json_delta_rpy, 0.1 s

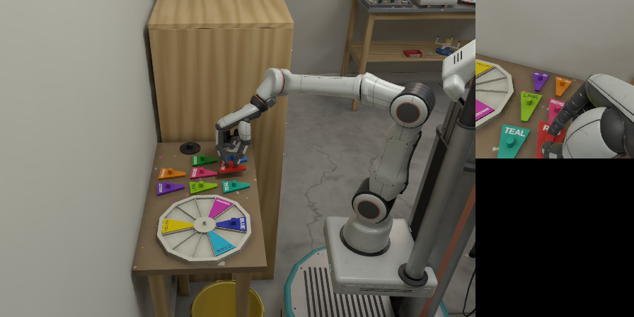R 526 -66 56, 3 39 -92, 100 -3 2, 0, tips 22 52 176, 23 83 177, 9 62 99, -14 57 89, -30 57 80. Camera 457 1069 881, 3 -81 -58, -100 -4 0

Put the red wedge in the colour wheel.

{"arm": {"position": {"x": 3.1, "y": 5.5, "z": 5.3}, "rotation": {"roll": 0.0, "pitch": -0.2, "yaw": -1.4}, "thumb": {"thumb_x": 0.5, "thumb_y": 1.0, "thumb_z": 0.0}, "index": {"index_x": 0.5, "index_y": -1.1, "index_z": 0.0}, "middle": {"middle_x": 0.0, "middle_y": 0.1, "middle_z": -1.3}, "ring": {"ring_x": 0.0, "ring_y": 0.5, "ring_z": -1.2}, "little": {"little_x": -0.7, "little_y": 0.1, "little_z": -1.9}}}
